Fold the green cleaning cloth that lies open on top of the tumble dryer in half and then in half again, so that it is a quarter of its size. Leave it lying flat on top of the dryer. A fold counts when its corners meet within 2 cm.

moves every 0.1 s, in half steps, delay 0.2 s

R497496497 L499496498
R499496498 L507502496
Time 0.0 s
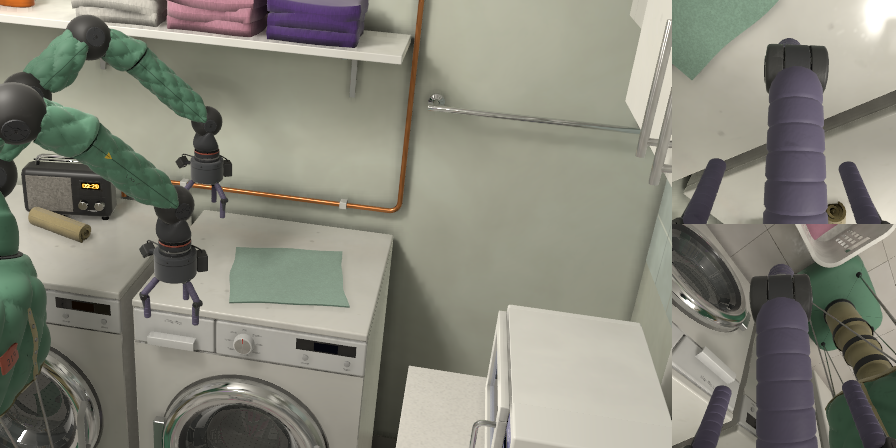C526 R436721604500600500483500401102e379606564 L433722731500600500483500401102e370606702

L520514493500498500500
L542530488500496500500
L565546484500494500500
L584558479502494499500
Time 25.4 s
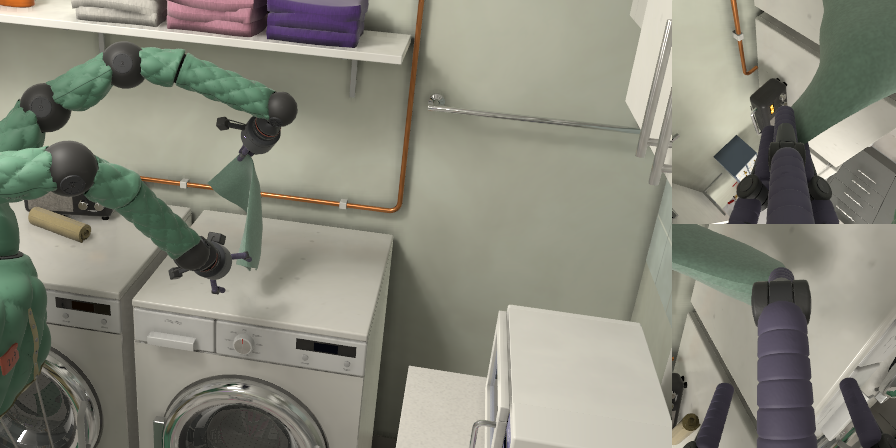C526 R453733677522557579577540450098e391638586 L457678722461569560538572442009e395614680

hold
hold
hold
hold
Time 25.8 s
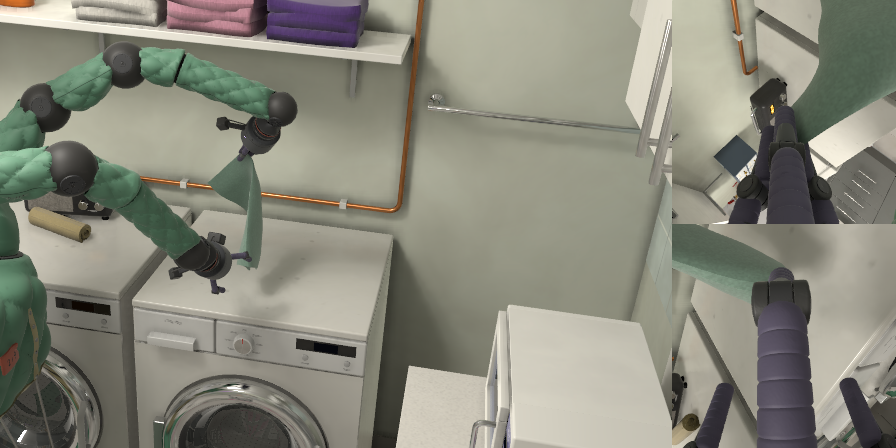C526 R453733677522557579577540450098e391638586 L457678722461569561538572442009e395614680

hold
hold
hold
hold
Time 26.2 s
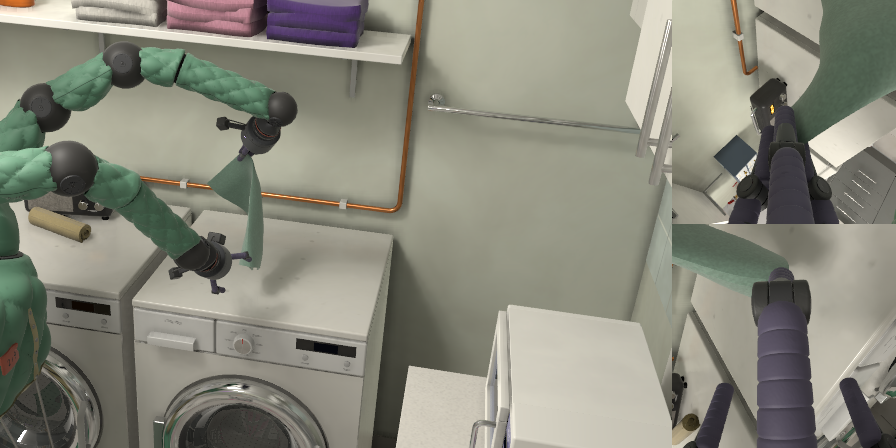C526 R453733677522557579577540450098e391638586 L457678722461569561538572442009e395614680

hold
hold
hold
hold
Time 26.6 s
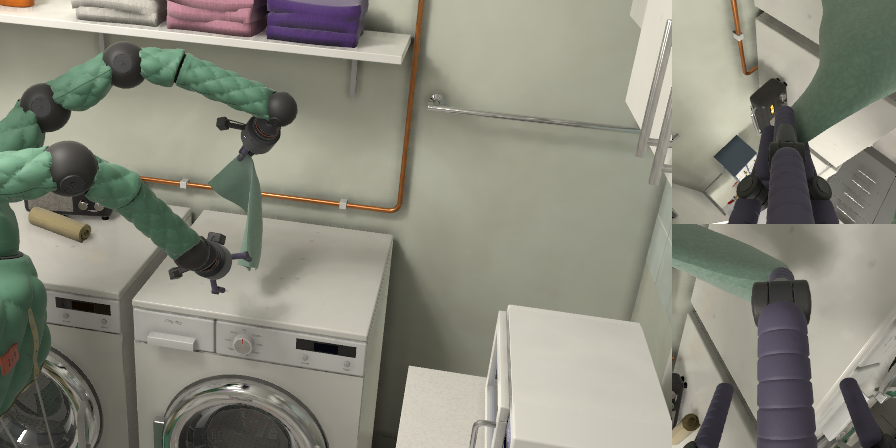C526 R453733677522557579577540450098e391638586 L457678722461569561538572442009e395614680

hold
hold
hold
hold
hold
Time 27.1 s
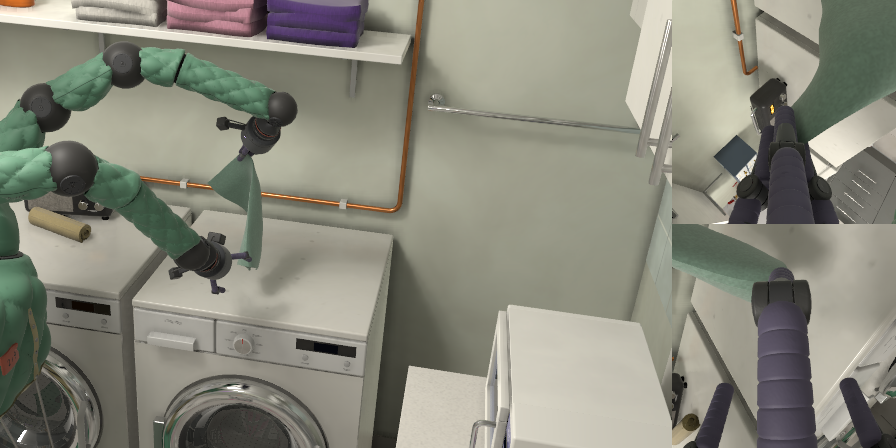C526 R453733677522557579577540450098e391638586 L457678722461569561538572442009e395614680

hold
hold
R497498500501498502500 L496496498500502500500
R498500501 L496496498500506500500
R500502506500494503500 L496496498500512500500
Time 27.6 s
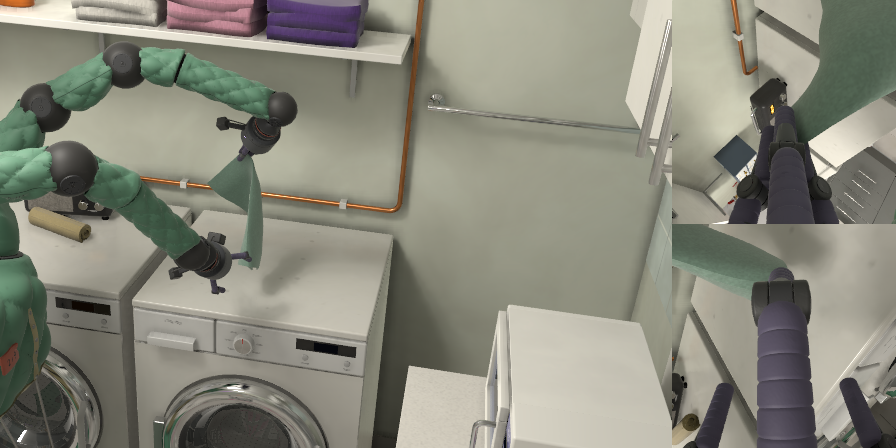C526 R453733677522557579577540450098e391638586 L457678722461569561538572442009e395614680

R501504510500492503500 L497496497499518498500
R502506514498492504500 L497496497499522498500
R502508514500490506500 L497496497500524500500
R502508514500490506500 L496494498500526500500
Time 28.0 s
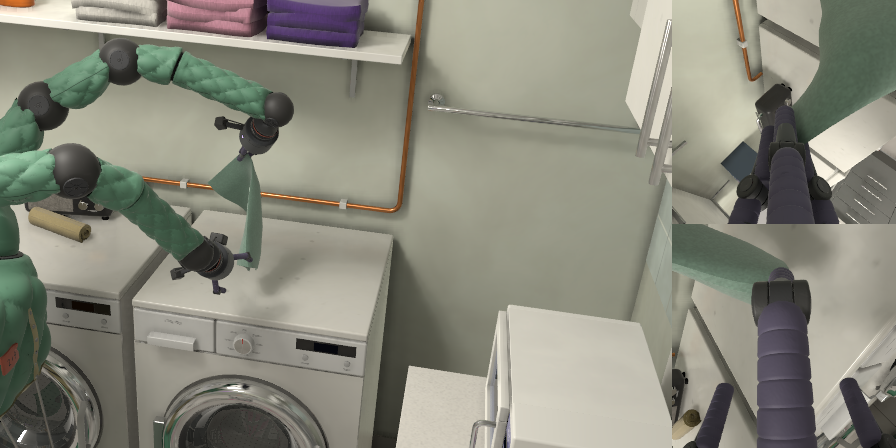C526 R453734678519557580578541453098e392639587 L457678722465570563534572439009e393612680

R502508514500490506500 L499494498500526500500
R502506514500490506500 L499494498500524500500
R502506514500492506500 L497496497500524500500
R502504512498492504500 L496496498500520500500
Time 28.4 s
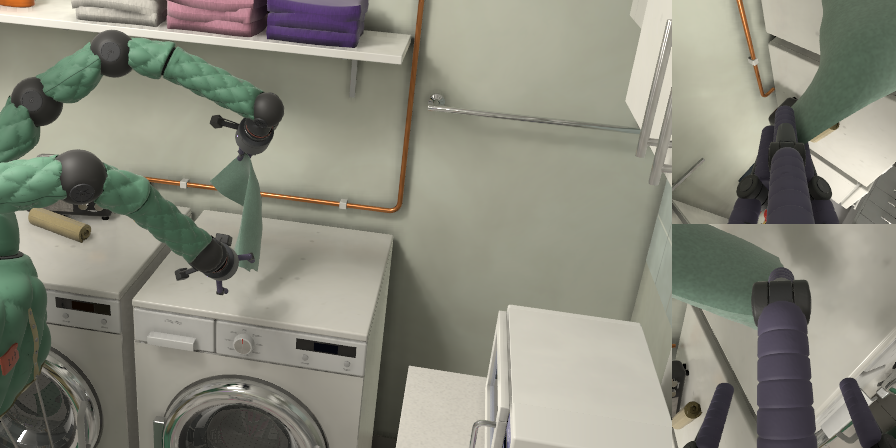C526 R454736680513558580579544456098e394643589 L457678722474570567525572435009e389608680

R499504508 L496496498500516500500
R498500504498496501500 L496496498500510500500
hold
R499496498
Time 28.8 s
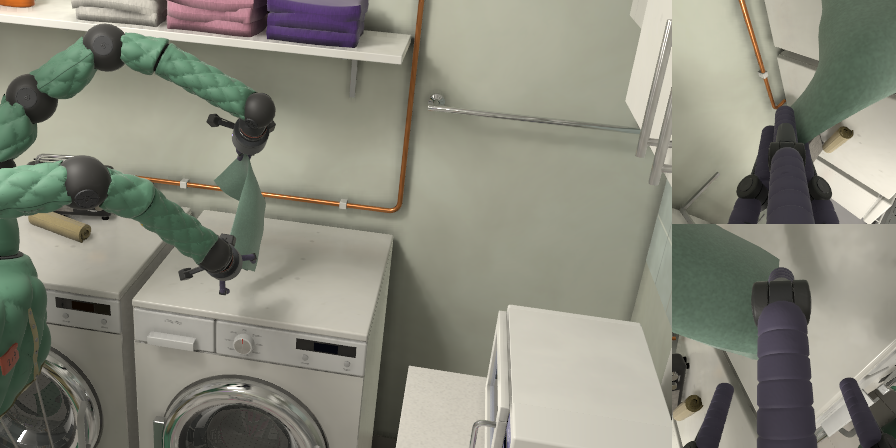C526 R455737683508559580579545459098e396646591 L457678722481570569518572433009e385605680

hold
hold
hold
hold
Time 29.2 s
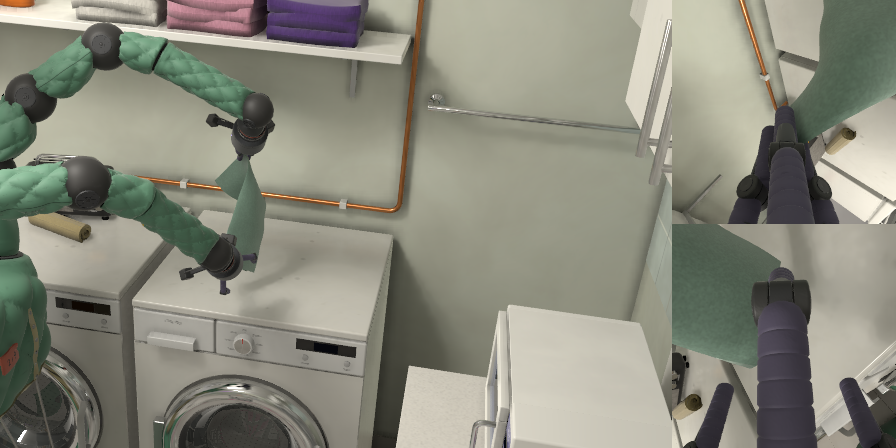C526 R455737683507559580580545460098e396647591 L457678722482570570517572433009e385605680

hold
hold
hold
hold
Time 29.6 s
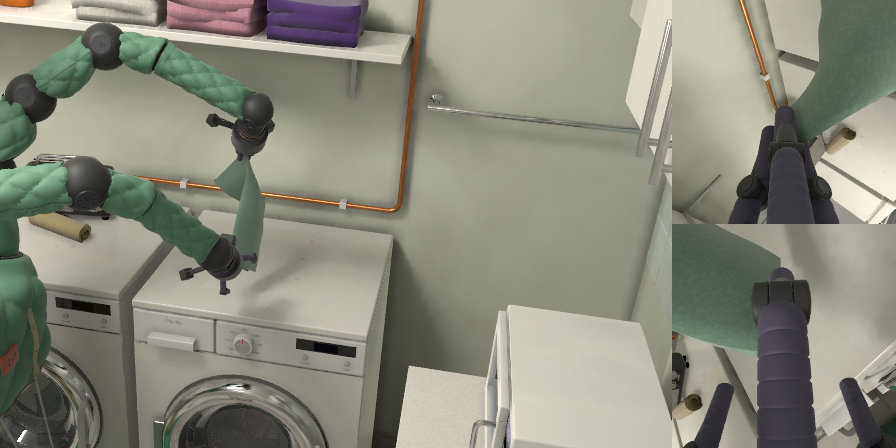C526 R455737683507559580580545460098e396647591 L457678722482570570517572433009e385605680

hold
hold
hold
hold
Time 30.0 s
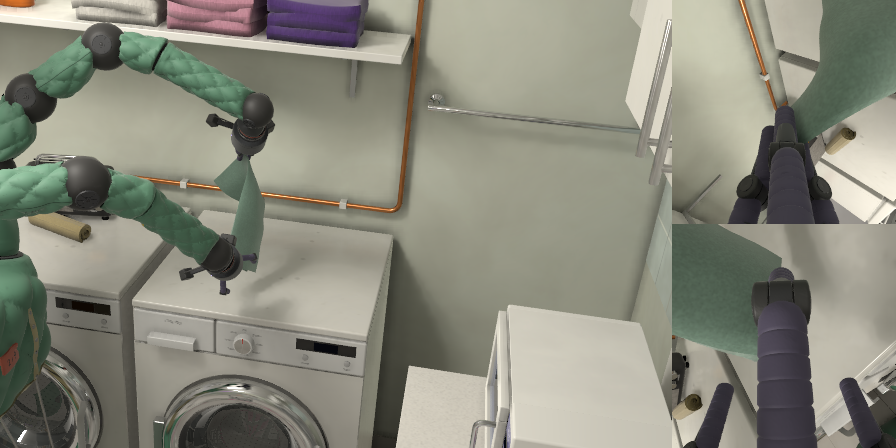C526 R455737683507559580580545460098e396647591 L457678722482570570517572433009e385605680

hold
hold
hold
hold
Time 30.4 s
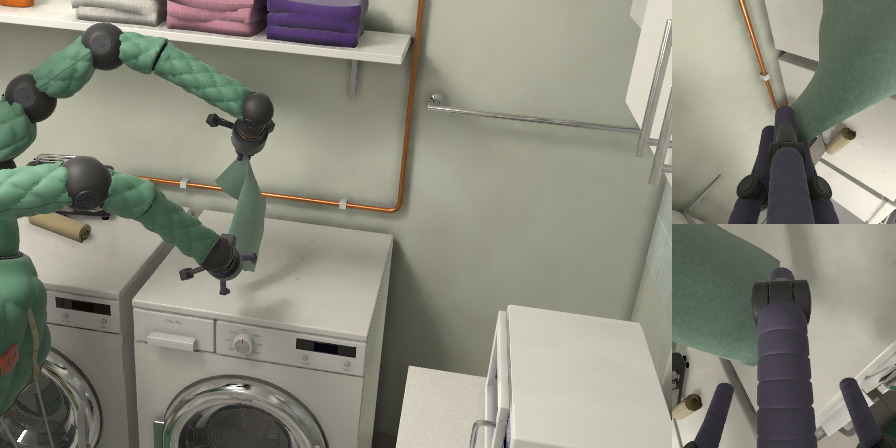C526 R455737683507559580580545460098e396647591 L457678722482570570517572433009e385605680

hold
hold
hold
hold
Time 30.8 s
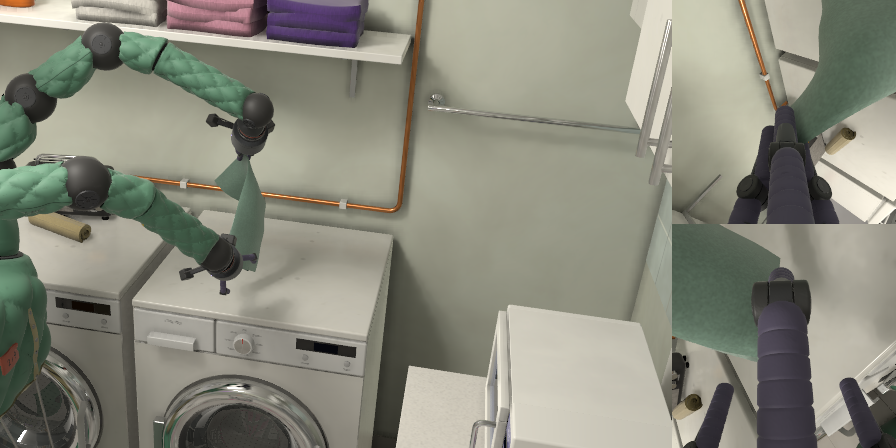C526 R455737683507559580580545460098e396647591 L457678722482570570517572433009e385605680

hold
hold
hold
hold
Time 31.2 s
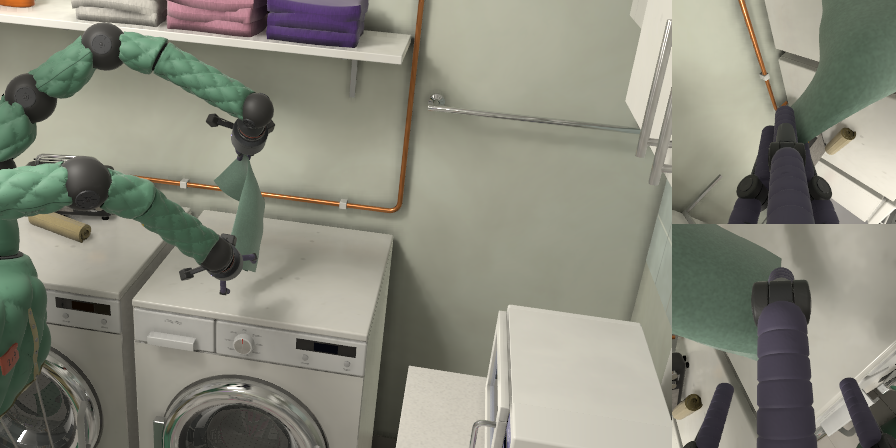C526 R455737683507559580580545460098e396647591 L457678722482570570517572433009e385605680

hold
hold
hold
hold
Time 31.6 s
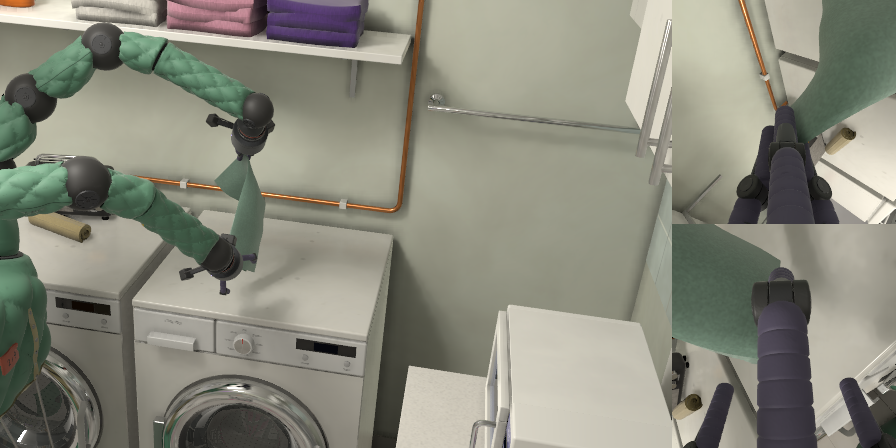C526 R455737683507559580580545460098e396647591 L457678722482570570517572433009e385605680

hold
hold
hold
hold
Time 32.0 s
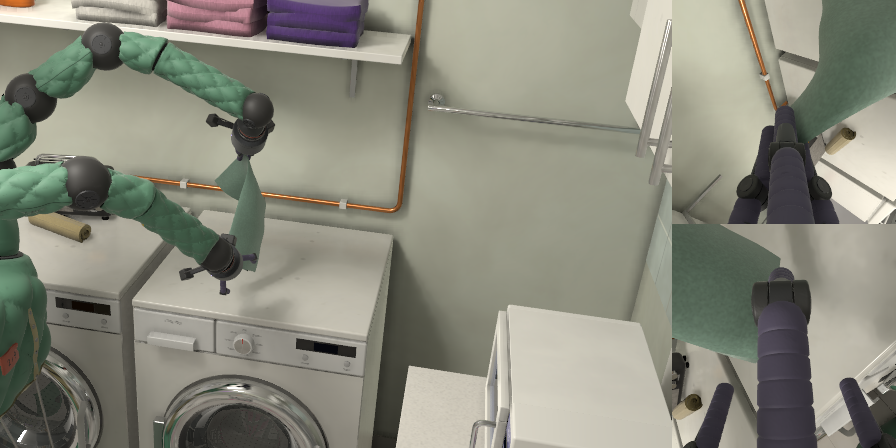C526 R455737683507559580580545460098e396647591 L457678722482570570517572433009e385605680

R491498505505506506500
R485500510507510512497
R479504518512516521500
R477504522515520524495
R478506529515522524500
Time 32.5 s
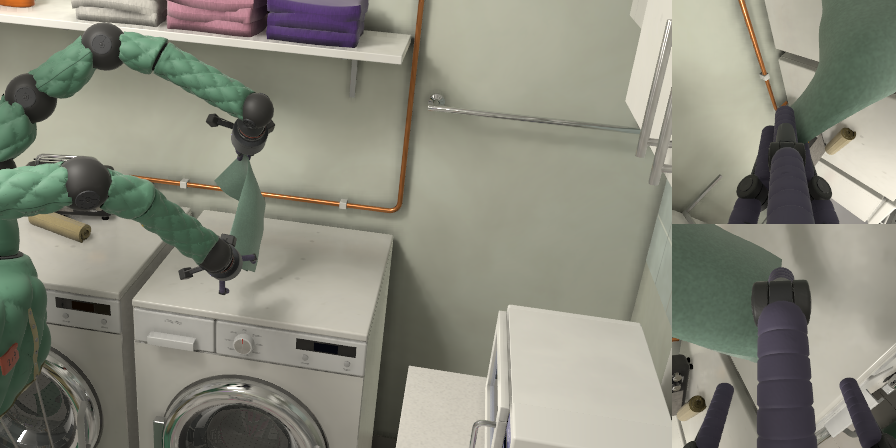C526 R454738683507558581577548459098e396647591 L457678722482570570517572433009e385605680

R480510532512520521500
R489512540510514515495
R496516545505508509494
R500516547
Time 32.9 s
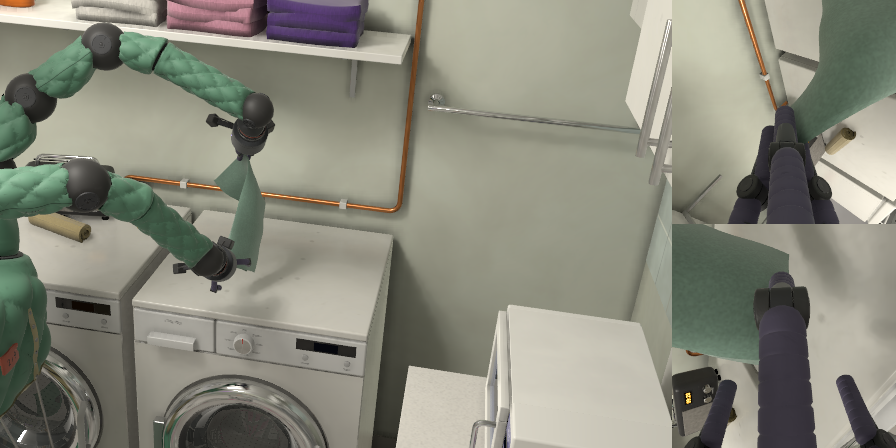C526 R451739688509553584566560455093e395649593 L457678722482570570517572433009e385605680

R504512539501502502479
R504500523
R502488509502500499467
R503480500
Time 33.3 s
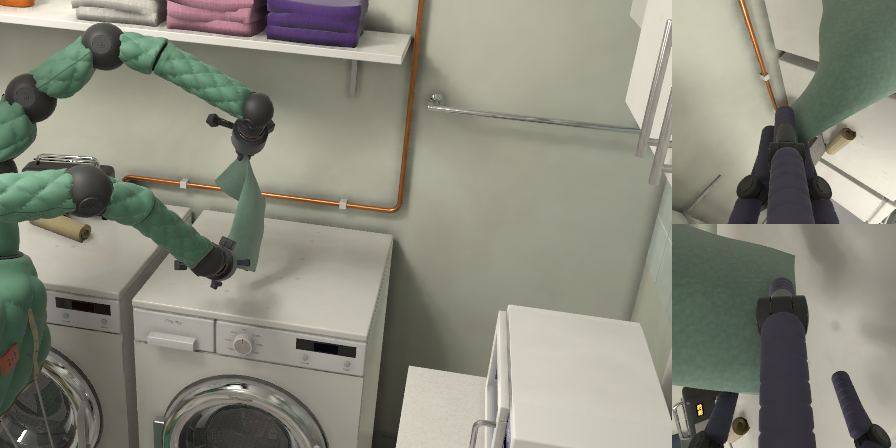C526 R451742695510552585561564454080e394654599 L457678722482570570517572433009e385605680

R502478499502500499490
R502482499500500500490
R501484502500500500490
R501484502500500500490
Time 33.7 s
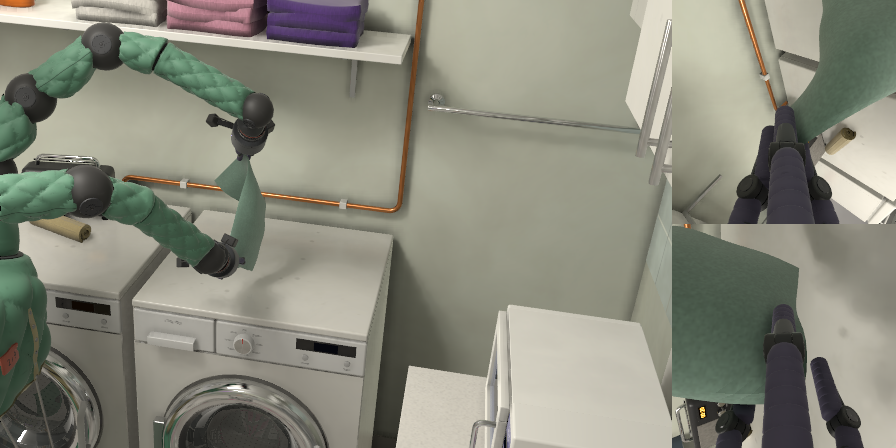C526 R452741696510551585562564454047e394654599 L457678722482570570517572433009e385605680

R501486504500500500490
R500488503500500500490
R500490503500500500490
R498494501500500500490
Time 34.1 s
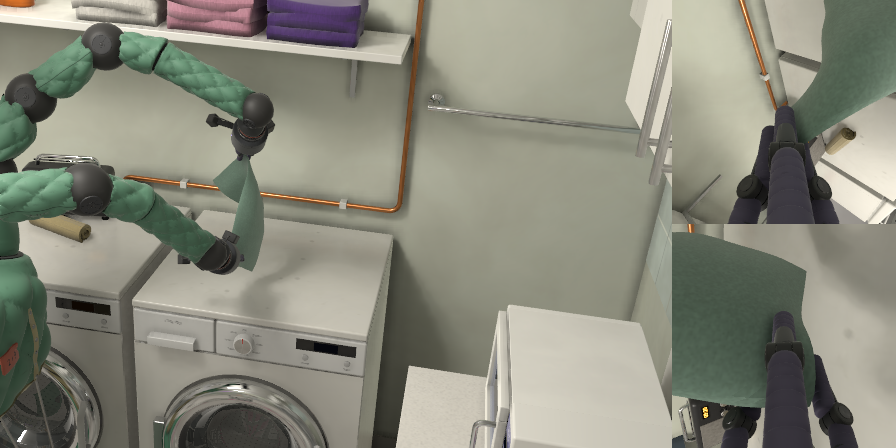C526 R453739697510551585561564454036e394653599 L457678722482570570517572433009e385605680

R497496500500500500490
R497496500500500500490
R497496497499500498491 L497498500
R497490490494498500492 L500508506496504498500
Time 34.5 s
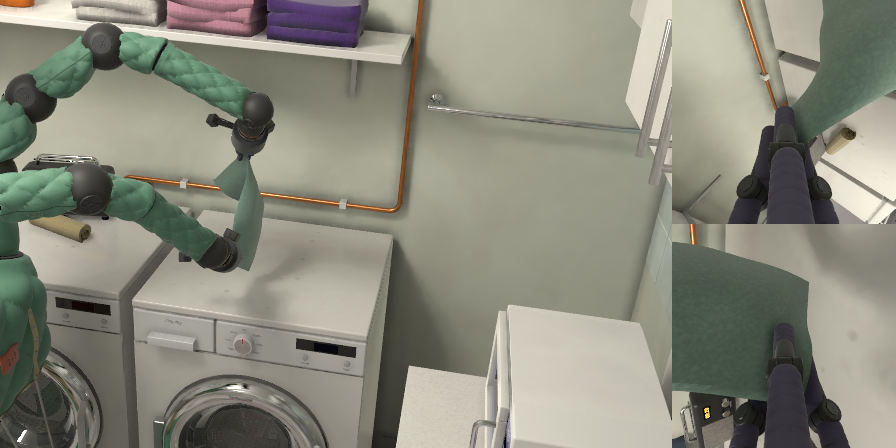C526 R453738698510552585561564454017e394653600 L457678722482570570517572433009e385605680

R496484483487496497500 L503522516490508498500
R495474473477494498500 L505540527483512499500
R496466467469492497500 L508556538476516499500
R495460460462490495500 L510570546472518500500
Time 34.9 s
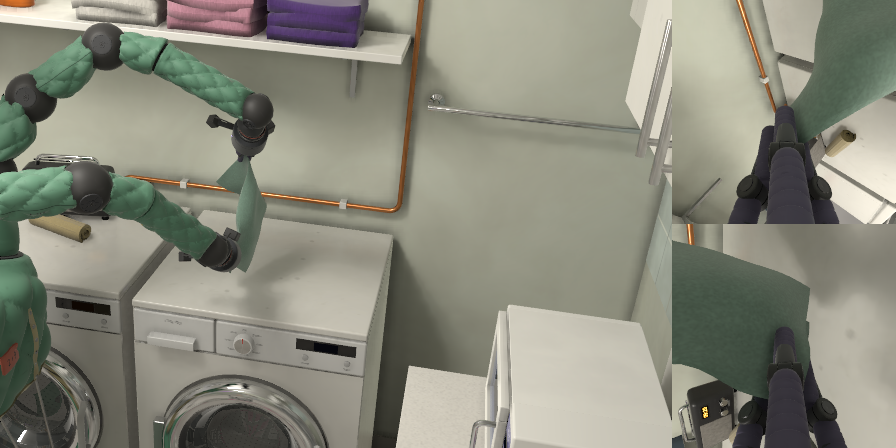C526 R453737697509554584562563453013e394652600 L457679723484571569517571431009e384605681

R496458454458488496500 L512578552470520499500
R496460454456488495500 L512582552469522497500
R497462453454488494500 L513582549468522496500
R497472456454488494500 L512586545466524497500
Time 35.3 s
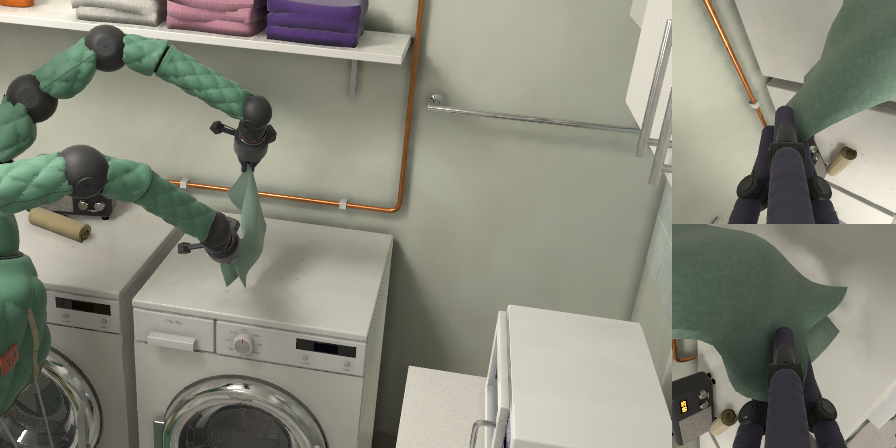C526 R453733691506567574565553446013e393643599 L459690730489580559510560421009e385608686

R498482460452488496500 L511590541467524499500
R500490466452488496500 L511592538467524499500
R500496469454488494500 L510592536467522499500
R500498472456488495500 L510590534469520497500
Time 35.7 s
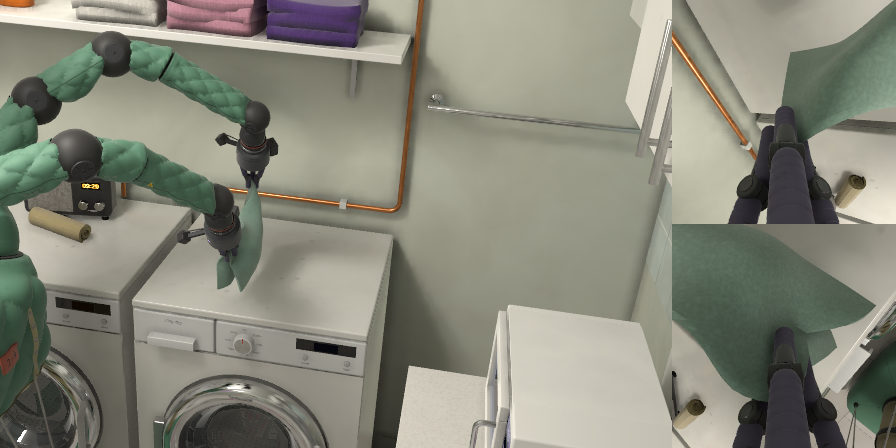C526 R452728685504583556570537440013e390637600 L461704738496589545500545411009e386613692

R500500472459488495500 L507586530471520496500
R501500476463490497500 L506572523475518498500
R499498480471492496500 L504556517480514498500
L502532512
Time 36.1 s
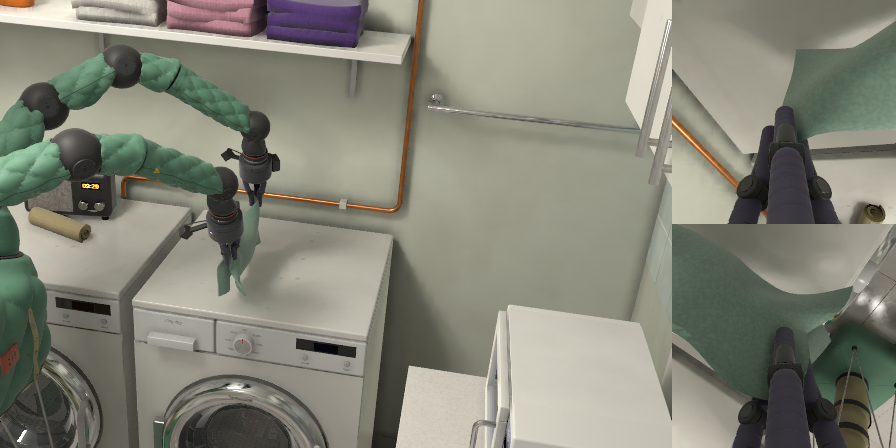C526 R453728681503594535575521437013e389639605 L463720743501596529490529405009e389621699

R497496490490498498500
L498500501499502498500
hold
hold
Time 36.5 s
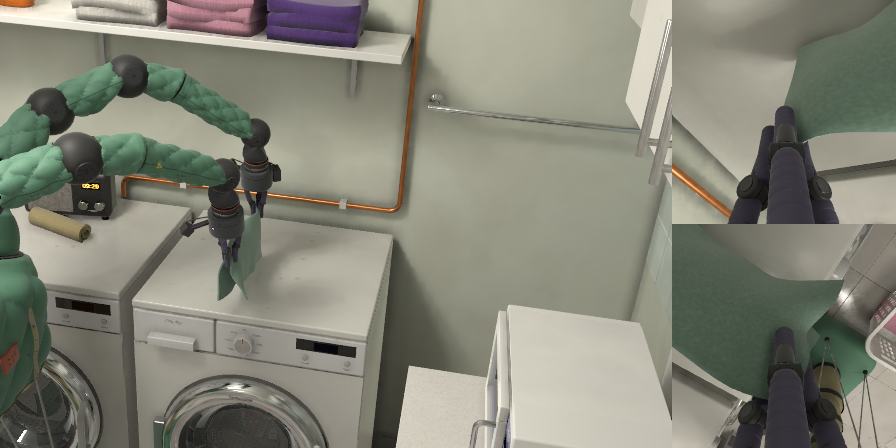C526 R453728679503597523577512438013e388642609 L464727746503598520484520403009e390627703

hold
L497494503
hold
hold
